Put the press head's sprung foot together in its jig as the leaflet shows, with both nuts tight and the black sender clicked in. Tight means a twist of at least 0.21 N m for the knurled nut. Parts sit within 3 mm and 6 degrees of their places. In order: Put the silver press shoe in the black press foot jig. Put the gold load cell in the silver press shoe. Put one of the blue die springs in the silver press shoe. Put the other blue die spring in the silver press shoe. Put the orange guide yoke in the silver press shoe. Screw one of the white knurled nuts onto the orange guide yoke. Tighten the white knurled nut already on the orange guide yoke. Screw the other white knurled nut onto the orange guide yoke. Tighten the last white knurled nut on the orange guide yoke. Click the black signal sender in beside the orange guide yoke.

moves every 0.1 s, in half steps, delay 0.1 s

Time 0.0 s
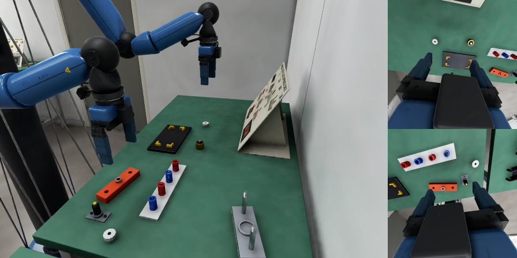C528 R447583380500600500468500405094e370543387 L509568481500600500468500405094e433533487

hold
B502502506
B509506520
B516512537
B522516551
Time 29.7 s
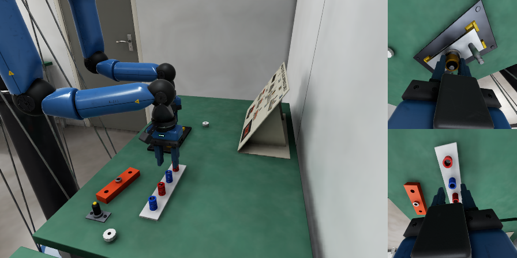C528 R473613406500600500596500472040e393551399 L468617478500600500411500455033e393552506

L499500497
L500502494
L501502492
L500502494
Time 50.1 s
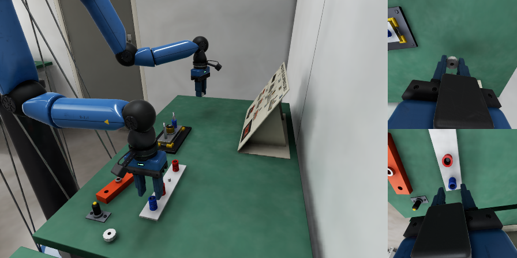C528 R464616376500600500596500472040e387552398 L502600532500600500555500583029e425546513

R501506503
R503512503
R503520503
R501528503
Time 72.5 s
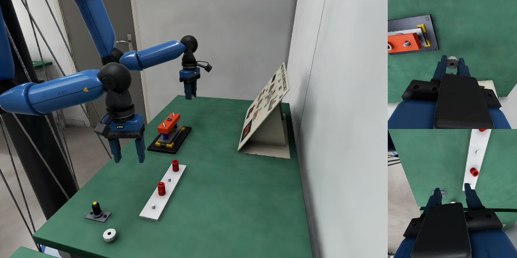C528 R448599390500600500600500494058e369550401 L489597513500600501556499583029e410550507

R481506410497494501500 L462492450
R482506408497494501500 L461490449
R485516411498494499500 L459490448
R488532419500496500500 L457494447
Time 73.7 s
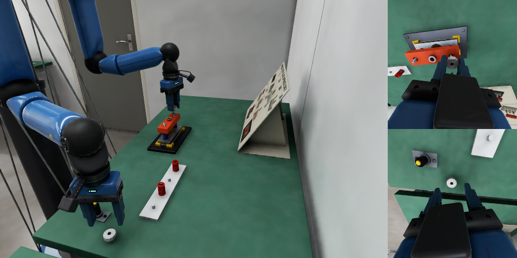C528 R441616355500600500600500502058e379551405 L472601491500600500555500583029e394552506

hold
L499500497
L498502495
L498504495
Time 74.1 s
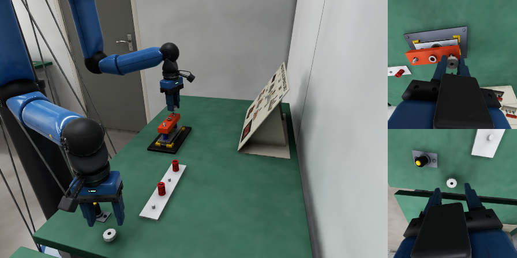C528 R441616355500600500600500502058e379551405 L472601491500600500555500583029e394552506

L500504496
hold
hold
hold
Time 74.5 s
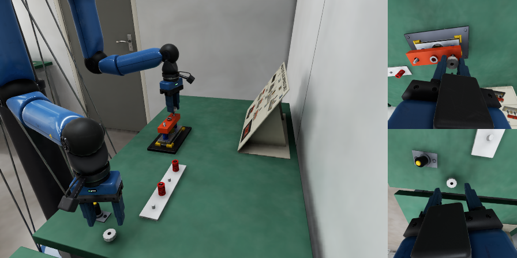C528 R441616355500600500600500502058e379551405 L472602489500600500555500583029e394552506

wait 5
L499500502
L500502504
hold
L500502500
hold
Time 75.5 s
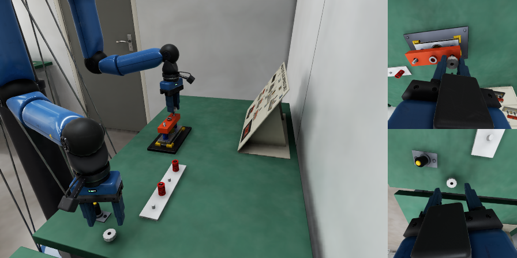C528 R441616355500600500600500502058e379551405 L472602490500600500556500583029e394552506

hold
hold
L497502501
L497504501
L499504502
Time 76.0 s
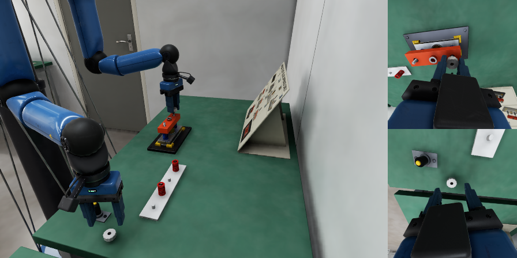C528 R441616355500600500600500502058e379551405 L472602490500600500556500583029e394552506

L500504500
L500504500
L500504500
hold
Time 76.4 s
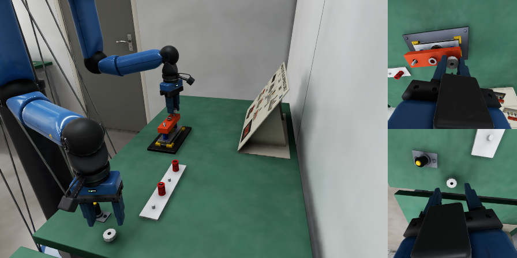C528 R441616355500600500600500502058e379551405 L472604490500600500556500583029e393552506

hold
L500500500
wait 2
L500500500
L500502500
L500504500
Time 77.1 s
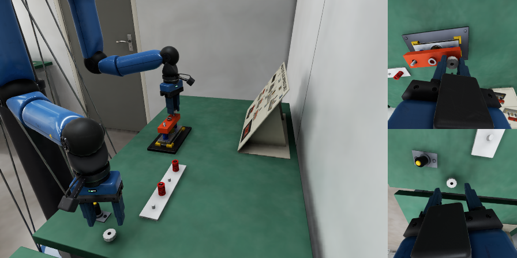C528 R441616355500600500600500502058e379551405 L472604490500600500555500583029e393552506

L499504497
hold
L498502499
hold
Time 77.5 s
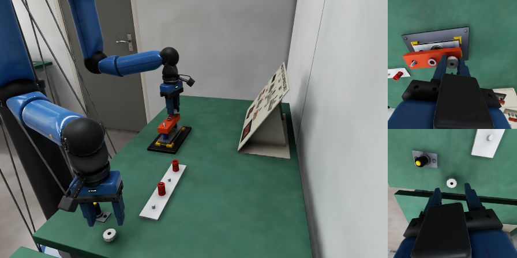C528 R441616355500600500600500502058e379551405 L472605490500600500555500583029e393552506

hold
hold
L500502500
hold
L501502498
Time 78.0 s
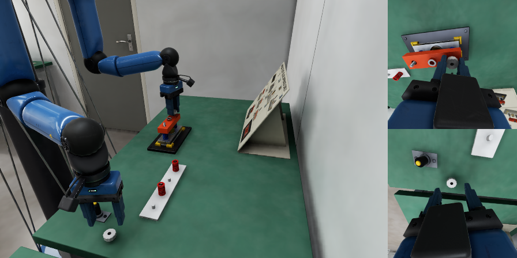C528 R441616355500600500600500502058e379551405 L472605490500600500555500583029e393552506

hold
hold
L503502499500522500500
L502502501500546500500
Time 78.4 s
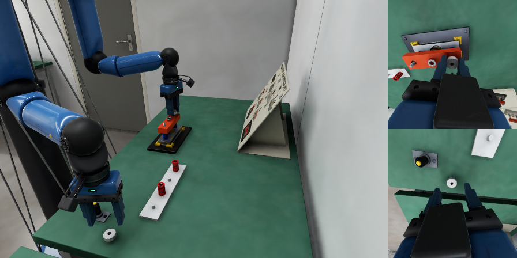C528 R441616355500600500600500502058e379551405 L472605490500600500555500583029e393552506

L502502501500568500500
L502502501500586500500
L502502501500594500500
L502502501500594500500
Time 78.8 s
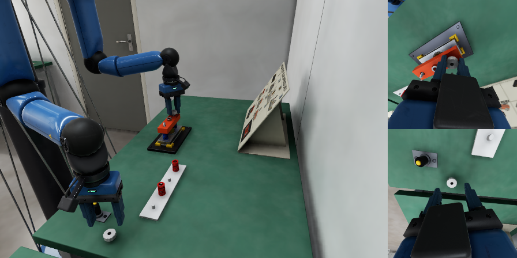C528 R441616355500600500600500502058e379551405 L472605490500600500588500547029e394552506

L502502501500594500500
L502502501500594500500
L502502501500594500500
L500502500500594500500
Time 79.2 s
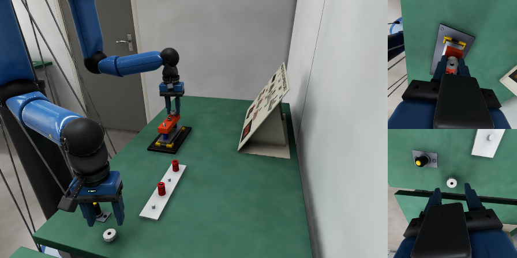C528 R441616355500600500600500502058e379551405 L472605490500600500597500477029e394552506

L500502500500596500500
L500502500500596500500
L500502500500594500500
L502502501500594500500
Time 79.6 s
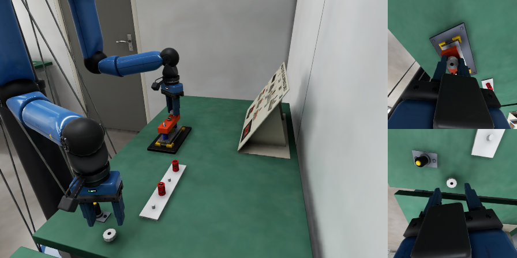C528 R441616355500600500600500502058e379551405 L472605490500600500565500424029e393552506

L503502499500594500500
L501502498500590500500
L500502500500574500500
L500502500500550500500
